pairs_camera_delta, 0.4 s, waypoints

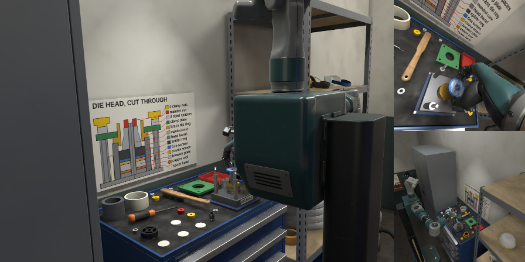R 145 147 1262, 5 98 17, -50 -12 86, 49, tips 15 15 124, 24 79 125, 6 79 125, -10 42 56, -22 42 51. Base. Camera 496, -4 -99 -16

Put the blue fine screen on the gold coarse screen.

position x=+2 y=+37 z=+6 grip=-15 thumb thumb_x=+2 thumb_y=+14 thumb_z=-2 index index_x=-1 index_y=-8 index_z=-1 middle middle_x=+0 middle_y=-7 middle_z=-1 ring ring_x=+0 ring_y=-1 ring_z=+1 little little_x=+0 little_y=+0 little_z=+0 | base forward=+0 left=+0 turn_left=+0.0
